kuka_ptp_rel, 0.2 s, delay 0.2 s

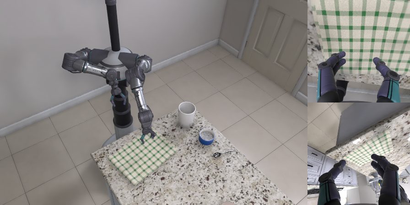R joints 121 2 78 109 -92 -61 0, 285 96 1097, 39 29 -88, -39 91 12, 45, tips 0 -29 97, 8 27 97, -8 27 97. L joints 119 -3 -27 74 29 -47 111, 422 288 998, 7 9 -99, 78 -63 0, 49, tips 0 32 97, 8 -29 97, -8 -28 97. Torso joints 406. Camera 1253 469 2186, -68 -12 -73, -19 98 1

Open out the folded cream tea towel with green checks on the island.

R: PTP_REL {A1 -2.28, A2 -1.39, A3 -1.76, A4 1.75, A5 -12.52, A6 1.05, A7 4.45}
R: GRIP(38.3)
R: SET_thumb({thumb_x 0.0, thumb_y 7.7, thumb_z -1.0})
R: SET_index({index_x 0.0, index_y -3.7, index_z -0.4})
R: SET_middle({middle_x 0.0, middle_y -3.7, middle_z -0.4})
L: PTP_REL {A1 -0.41, A2 2.35, A3 -1.18, A4 -2.15, A5 -0.47, A6 -0.92, A7 -0.51}
L: GRIP(41.6)
L: SET_thumb({thumb_x 0.0, thumb_y 1.2, thumb_z -0.2})
L: SET_index({index_x 0.0, index_y -0.1, index_z -1.0})
L: SET_middle({middle_x 0.0, middle_y -0.1, middle_z -1.0})
SET_torso({t1 -0.9})
